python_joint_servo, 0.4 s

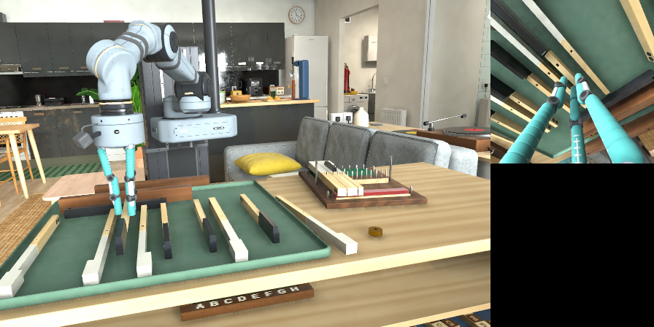R joints -2 37 59 54 -22 78 133, 620 -280 57, 0 -1 -100, -17 -99 1, 20. Torso joints 720. Base. Camera 1402 -346 303, -89 40 -21, 41 91 -4
arm.servo_j([-0.027, 0.637, 1.036, 0.947, -0.392, 1.366, 2.320])
arm.gripper.move(0.020)
torso.move(0.720)
base.move(0.000, 0.000, 0.000)

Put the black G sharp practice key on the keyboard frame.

arm.servo_j([-0.119, 0.676, 0.919, 1.089, -0.386, 1.338, 2.175])
arm.gripper.move(0.011)
